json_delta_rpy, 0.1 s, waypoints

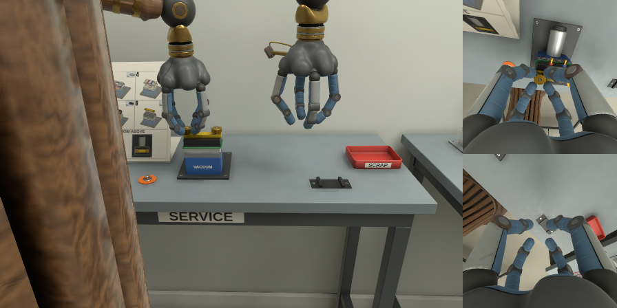R 561 -463 176, 0 0 -100, -3 -100 0, 44, tips 0 -32 179, 32 0 179, 0 32 179, -32 0 179. L 646 -177 137, 0 0 -100, 71 -71 0, 28, tips 0 24 179, 24 0 179, 0 -23 179, -25 0 179. Base. Camera -231 -221 465, 90 -7 -43, -9 -100 -2

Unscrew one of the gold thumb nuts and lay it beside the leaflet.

{"right": {"position": {"x": 1.5, "y": 2.4, "z": 0.8}, "rotation": {"roll": 0.2, "pitch": 0.1, "yaw": -2.0}, "grip": 0.22, "index": {"index_x": 0.4, "index_y": 0.0, "index_z": 0.2}, "middle": {"middle_x": 0.0, "middle_y": 0.4, "middle_z": 0.1}, "ring": {"ring_x": -0.4, "ring_y": 0.0, "ring_z": 0.1}}, "left": {"position": {"x": -0.1, "y": 0.3, "z": 0.6}, "rotation": {"roll": 0.1, "pitch": 0.2, "yaw": -19.2}, "grip": 0.05, "thumb": {"thumb_x": 0.0, "thumb_y": -3.2, "thumb_z": -0.1}, "index": {"index_x": -4.0, "index_y": 0.0, "index_z": -1.0}, "middle": {"middle_x": -0.1, "middle_y": 3.3, "middle_z": -0.5}, "ring": {"ring_x": 3.8, "ring_y": 0.0, "ring_z": -0.1}}, "base": {"forward": -0.1, "left": -0.4, "turn_left": 0.0}}
